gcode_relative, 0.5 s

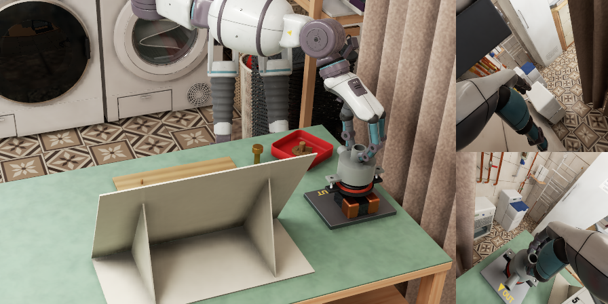R 865 99 164, 0 0 -100, 84 54 0, 22, tips 21 39 152, 33 82 154, 9 81 154. L 572 776 199, 0 0 -100, -100 0 0, 119, tips 21 13 152, 30 -130 154, 6 -130 154. Camera 2231 -368 1035, -84 11 -53, 12 99 2

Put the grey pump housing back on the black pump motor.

T1 G91 G1 X-1.5 Y-0.7 Z-2.7 A0.0 B0.1 C0.9 S6.9
T2 G91 G1 X-0.1 Y0.1 Z0.0
